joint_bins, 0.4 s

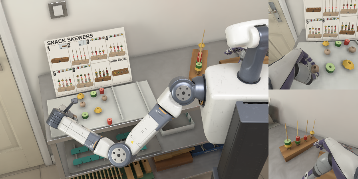R joints 74 56 -85 115 -117 36 -124, 536 -93 153, -3 48 -88, 94 32 14, 96, tips 15 -12 123, 21 106 124, 4 106 125, -13 107 122, -28 104 102. L joints -34 38 71 78 84 -73 -14, 231 709 40, 31 -40 -86, -79 -62 0, 11, tips 15 -28 124, 16 -64 125, 7 -44 67, -10 -41 60, -22 -41 54. Torso joints 729. Base. Camera -840 372 1261, 72 3 -69, 2 -100 -1

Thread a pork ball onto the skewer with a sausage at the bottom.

128 128 128 128 128 128 128 255 128 128 128 128 128 128 128 128 128 128 128 128 128 128 128 123 132 133 152 127 120 153 0 128 128 128 128 128 128 128 128 128 128 128 128 128 128 128 128 128 128 128
